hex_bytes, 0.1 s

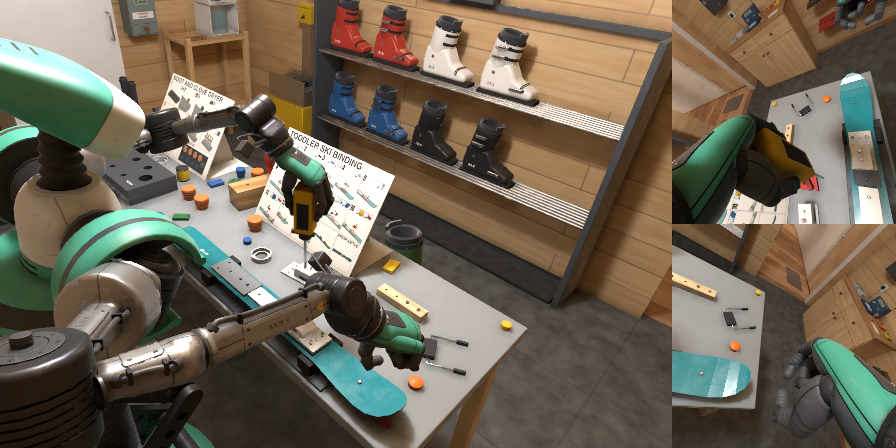R 112 591 496, 1 100 1, 92 -2 39, 6, tips 17 32 107, 18 63 108, 6 44 74, -10 40 66, -21 39 59. L -38 516 821, 1 100 2, -97 0 25, 36, tips 15 -22 124, 21 -72 126, 4 -73 126, -12 -66 122, -28 -68 109. Base. Camera 817, 3 55 83, 100 -5 0

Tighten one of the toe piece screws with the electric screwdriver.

800800800800800800F0A80080080080080080080080080080080080080080080089F7727F98198038D7C8A800800800800800800800800800800800800800800800800800800
